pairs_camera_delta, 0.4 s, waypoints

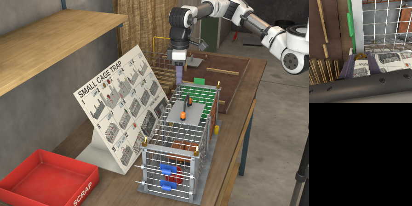R 92 -93 1236, 2 86 51, -14 51 -85, 31. Base. Camera 732, -2 -86 -51

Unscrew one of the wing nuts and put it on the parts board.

position x=-1 y=+0 z=-2 rotation rx=-1.5 ry=-40.1 rz=-23.7 grip=-30
